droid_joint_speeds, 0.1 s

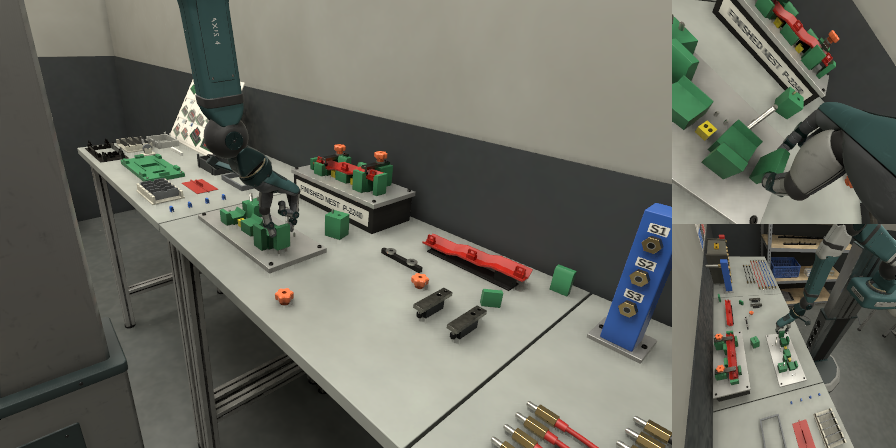R joints 91 58 117 -31 -6, 59 -489 56, -7 0 -100, 6 -100 -1, 17, tips 15 24 124, 15 67 125, 7 45 63. Torso joints 855. Base. Camera -662 -89 445, 73 -55 -42, -59 -81 3

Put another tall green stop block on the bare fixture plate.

[0.00, 0.04, -0.02, -0.01, 0.00, 0.98, 0.000, 0.000, 0.000, 0.000, 0.000, 0.000, 0.000, 0.000, 0.000, 0.000, 0.000, 0.000, 0.00]
